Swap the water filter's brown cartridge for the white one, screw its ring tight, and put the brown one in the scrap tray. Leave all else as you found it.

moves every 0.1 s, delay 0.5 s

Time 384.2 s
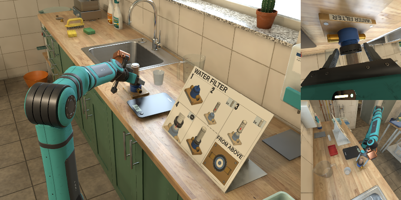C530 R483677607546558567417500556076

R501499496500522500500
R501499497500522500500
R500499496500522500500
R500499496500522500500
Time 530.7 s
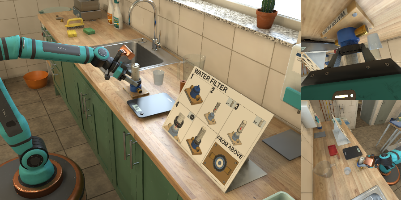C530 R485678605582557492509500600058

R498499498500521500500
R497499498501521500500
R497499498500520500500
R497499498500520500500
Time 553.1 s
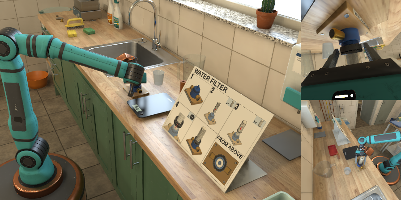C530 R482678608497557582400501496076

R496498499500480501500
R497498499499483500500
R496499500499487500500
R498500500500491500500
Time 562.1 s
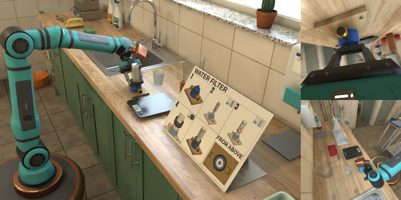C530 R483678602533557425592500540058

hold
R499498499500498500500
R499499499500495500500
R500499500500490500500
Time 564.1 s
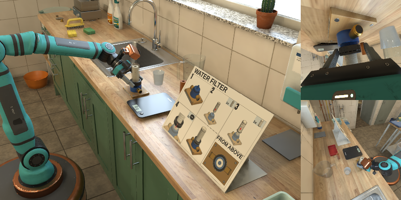C530 R485679604572557461547501588076

R499499502500480500500
R500499501500482500500
R499498501501484500500
R498498501501486500500
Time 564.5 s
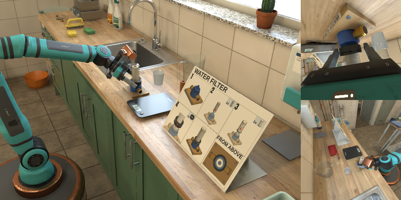C530 R485679605581557486517500598076

R498498501500488500500
R499499501500489500500
R499499501500490500500
R499499500500491500500
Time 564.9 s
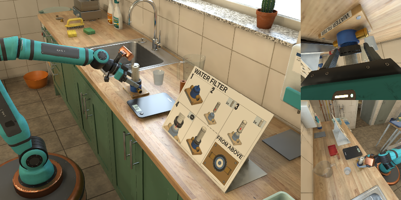C530 R485679606581558506492500600076

R499498500500491499500
R499499500500491500500
R498499500500490500500
R498499501500490500500
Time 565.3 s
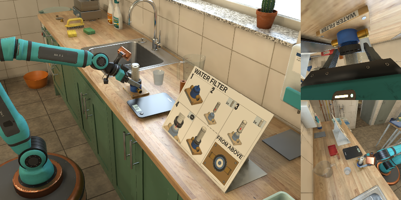C530 R485678606579558519476500597076

R499499501500489500500
R499499502500487500500
R499499501500485500500
R498499502500483500500
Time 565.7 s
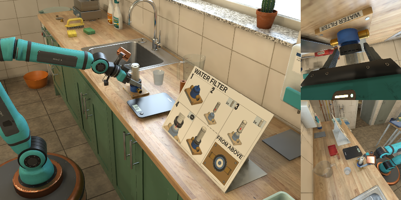C530 R485678606577557528465500594076

R498499502500481500500
R498499502500479500500
R498498501500478500500
R498499501501478500500
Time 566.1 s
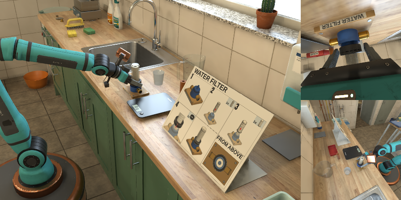C530 R485678607572558538453500588076

R497499501501478500500
R497498501500478500500
R497499501500478500500
R497499501500478500500
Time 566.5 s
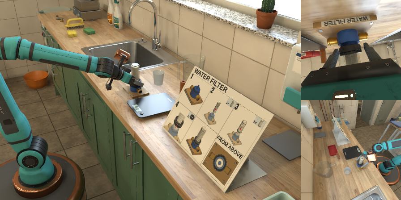C530 R484679607562558554434500575076

R497500500500478500500
R497499500500477501500
R497499500500477501500
R497500500500478501500
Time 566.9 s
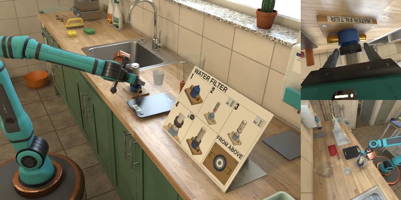C530 R484678608545557569416500555076

R496500501500478500500
R495500501499478500500
R496500501499477501500
R496500500499477501500
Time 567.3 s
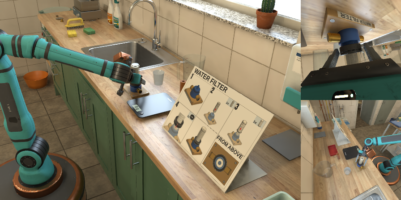C530 R483678608528557577406501533076

R497500500500478501500
R496500500500478500500
R496499501500478500500
R496499500500477500500
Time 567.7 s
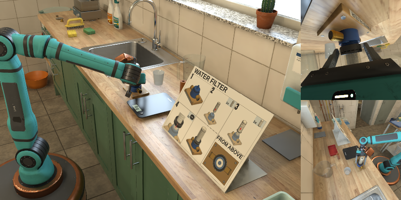C530 R482678608503557582400501503076

R497499500500478501500
R497499499500480501500
R497499500499483500500
R497499499499487500500
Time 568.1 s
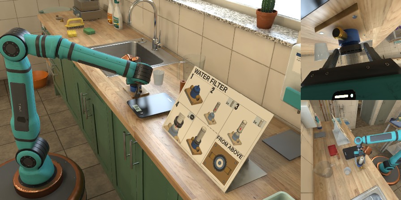C530 R481678608480557580403500475076

R498499499500491500500
hold
R499499500500498500500
hold
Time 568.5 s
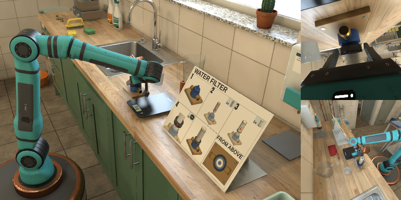C530 R480678608459557571413500450076

R499499501500500500460
R499499501500500500460
R498499500500500500460
R500499501500500500460
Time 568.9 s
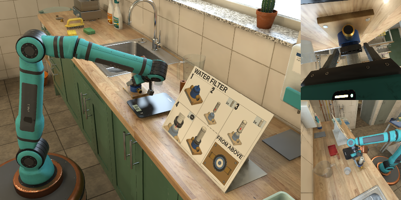C530 R480679608450557565421500439076

R500499501500500500490
R500499501500500500490
R500499501500500500490
hold
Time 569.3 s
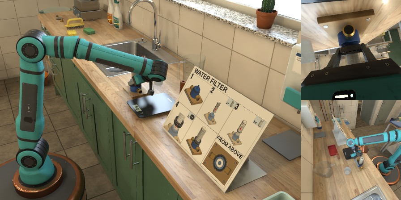C530 R480679607450557565421500439058

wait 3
R500499501500503500500
R500499501500506500500
R500499502500510500500
R500499502500513500500
R501499502500517500500
R501499502500520500500
R501499502500521500500
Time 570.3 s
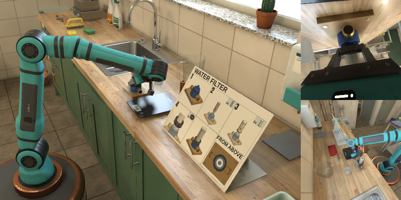C530 R480679607449557565421500438057

R501499502500521500500
R501499502500520500500
R501499501500521500500
R501499501500521500500
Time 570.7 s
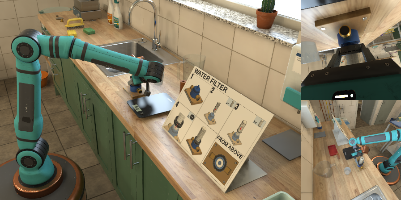C530 R480679608460557571413500451057

R501499501500521500500
R502498501500520500500
R502498501500520500500
R502498501500521500500
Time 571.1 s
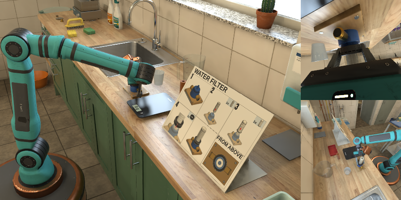C530 R481679608477557579404500472057

R502498501500521500500
R502498500500521500500
R502498500500520500500
R502498500500521500500
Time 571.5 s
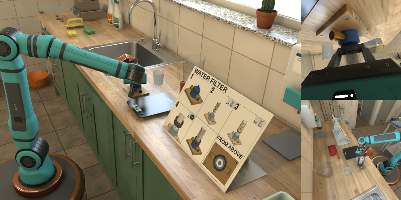C530 R482679608500557582400500501057

R502498500500521500500
R502498500500521500500
R501498500500520500500
R501498499500520500500
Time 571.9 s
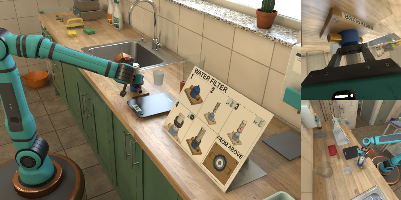C530 R483679608521557579403500526057

R501498499500520500500
R501498499500521500500
R502498499500520500500
R501498499500519500500
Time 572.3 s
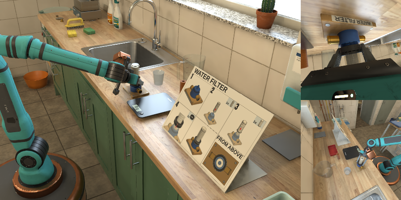C530 R483679608541557571414500550058

R501498499500517500500
R501498500500516500500
R501499500500513499500
R500499500500511499500
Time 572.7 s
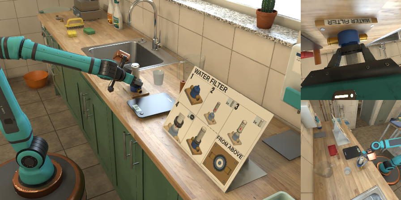C530 R484679607558557558429500571058

R500499499500510499500
R500499499500509499500
R500499500500509499500
R500499500500508500500
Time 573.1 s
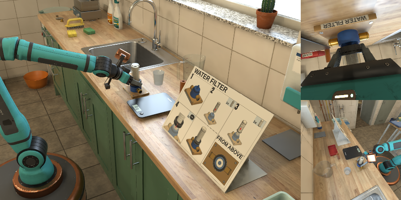C530 R485679607569558543447500585057

R500499500500508499500
R501499500500507500500
R501499500500507499500
R501499500500507500500
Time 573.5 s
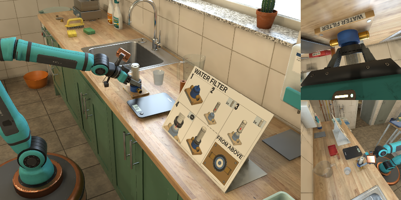C530 R485679606575558533460500591057

R500499500500508500500
R500500500500508500500
R500500499500509500500
R500499499500510500500
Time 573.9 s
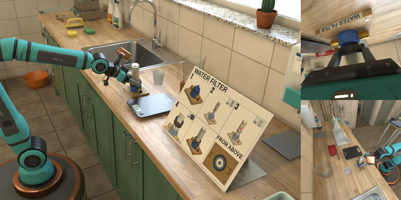C530 R485679606578558525469500595057

R500499499500511500500
R500499499500513500500
R500499498500514500500
R500499498500517500500
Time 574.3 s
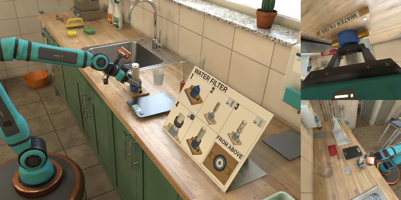C530 R485679606580558519478500597057

R500499498500519500500
R499498499500520500500
R499498499500520500500
R499498499500520499500
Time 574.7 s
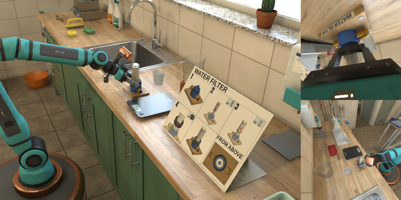C530 R485679605582557506492500600057

R499498498500520499500
R499498498500520499500
R499498498500520499500
R499498499500521499500
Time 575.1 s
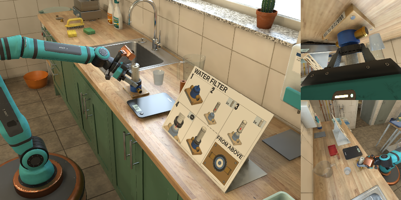C530 R485679605581558490512500599058

R499498499500521499500
R499498499500521499500
R499499499500520499500
R499499499500520499500
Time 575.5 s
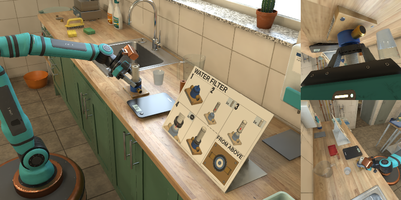C530 R485679604576558470537500593058

R499499499500520499500
R498499499500520499500
R498499499500520499500
R498499499500518499500
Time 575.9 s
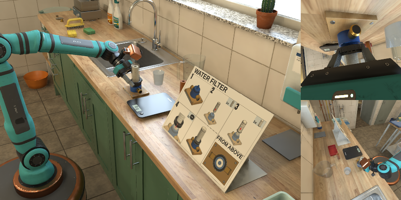C530 R484679603564558449562500578057

R498499499500516499500
R498499499500512499500
R499499500500509499500
R499499500
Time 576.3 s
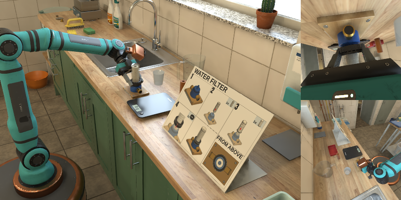C530 R484679602549557435580500560057

hold
hold
R499498500500500499519
hold
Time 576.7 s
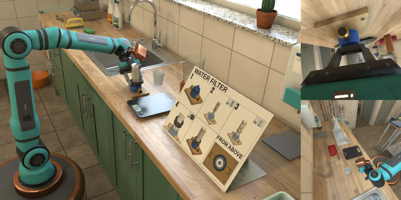C530 R483679602535557426590500543057

hold
hold
R500498499500499500500
R500498499500497500500
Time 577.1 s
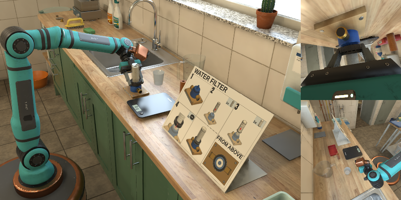C530 R483679602532557425592500539057

R501498499500493500500
R501499500500488500500
R501499500500484500500
R500499501500481500500
R500499501500480500500
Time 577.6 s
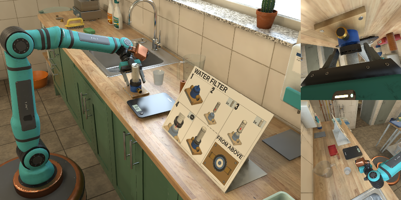C530 R483679602533557425592500540076

R500500501500479500500
R501500501500478500500
R501499501501478499500
R501499502501478500500
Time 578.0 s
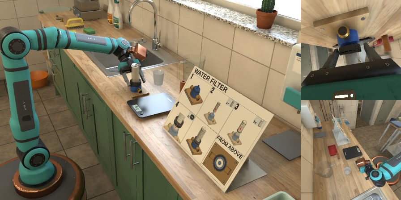C530 R484679602542557429586500551076

R501498502501479500500
R501498502500478500500
R500499502500478499500
R500499501501478499500
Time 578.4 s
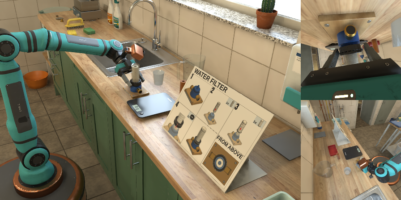C530 R484679603556557440573501568076

R499500501501479500500
R499499501501479500500
R499499502500478500500
R499498502500478500500
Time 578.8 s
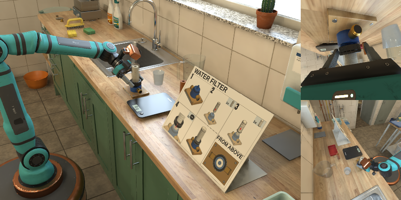C530 R485679604571557460549501587076

R499498502501479500500
R499499502501481500500
R500499502501482500500
R499499502500484500500
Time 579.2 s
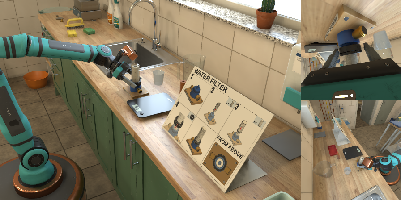C530 R485679604580557480524500597076

R499498501500486500500
R499499500500489500500
R500499500500490500500
R499499500500491500500
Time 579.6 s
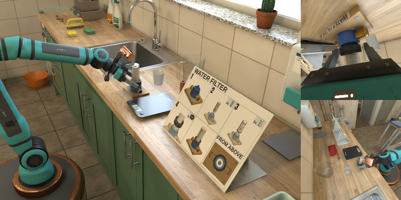C530 R485679605582557502498500600076

R499499500500491500500
R498499500500491500500
R499499501500491500500
R499499501500491500500
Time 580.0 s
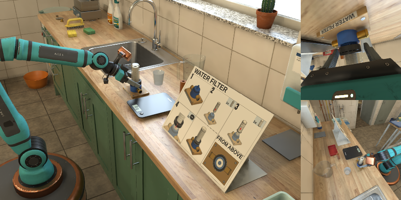C530 R485679606580557516480500598076

R499498501500490500500
R499498500500490500500
R499498500500489500500
R499499501500487500500
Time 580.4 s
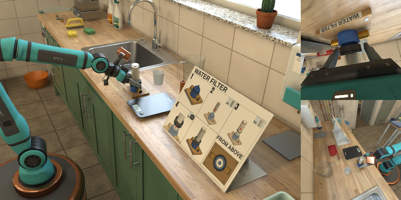C530 R485679606578557525469500595076

R498500501500485500500
R498499501500483500500
R497498502500481500500
R498498502500479500500
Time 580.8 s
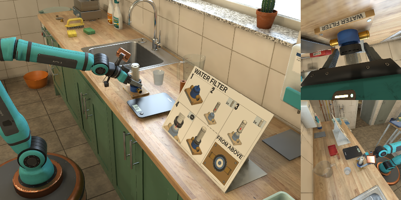C530 R485679606575557533460500591076

R498498502500478500500
R498499502501478500500
R497499502501479500500
R497499502501479500500
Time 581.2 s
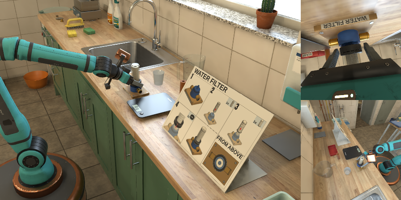C530 R485679607567558547443500582076

R497500501500479500500
R497500501500478500500
R497500501500478500500
R497500501500478501500
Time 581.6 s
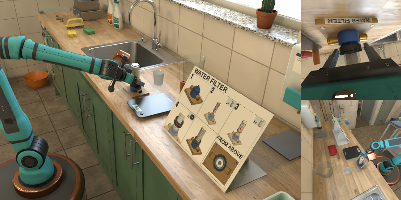C530 R484679608553557563423500564076

R497499501499478501500
R496500500499478501500
R496499500500479500500
R496499500500479500500
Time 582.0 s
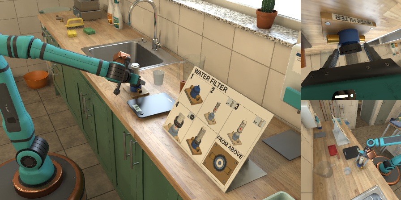C530 R483679608535557575409500542076

R496499500500479501500
R496499500500478501500
R497500500500478501500
R497500500500479500500
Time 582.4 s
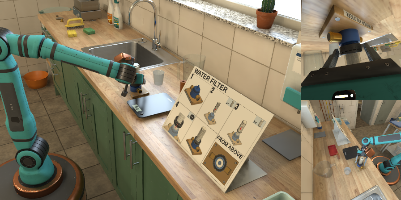C530 R482679609513557581401500516076

R497500500499482500500
R497500499499485500500
R497499500500489500500
R498499500500493500500
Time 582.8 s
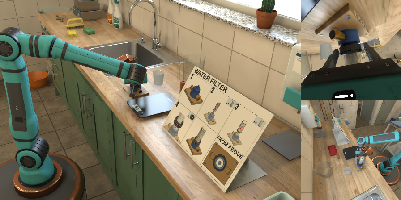C530 R481678608492557582401500490076

hold
hold
R499499500
R499499500500500500460
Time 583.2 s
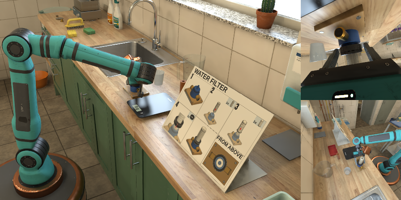C530 R481679608473557577406500467076

R499499500500500500460
R499499500500500500460
R499499501500500500490
R499499501500500500490
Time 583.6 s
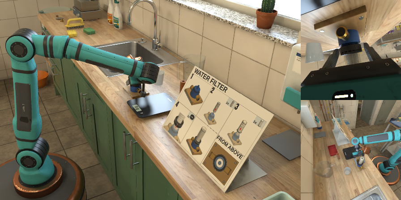C530 R481679608468557575408500461076

R499499501500500500490
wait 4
R500499501500503500500
R500499501500506500500
R500499501500510500500
R501499501500513500500
R501499501500516500500
